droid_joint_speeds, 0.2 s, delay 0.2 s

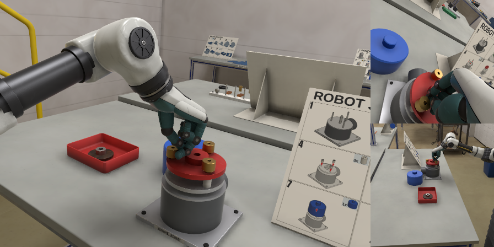R joints 22 61 90 46 -74 22, 493 -600 149, 1 -1 -100, 92 -39 1, 0, tips 16 60 115, 23 55 125, 5 43 120, -10 44 55, -22 42 51. Torso joints 337. Base. Camera 81 -902 387, 77 54 -33, 60 -80 8

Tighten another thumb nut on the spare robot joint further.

[0.00, 0.00, 0.00, 0.01, 0.00, 0.00, 0.76, -0.009, -0.115, 0.029, 0.007, 0.083, 0.011, 0.002, 0.071, 0.014, 0.000, -0.005, 0.018, 0.003, -0.010, 0.021, 0.000, 0.000, 0.000, 0.00]
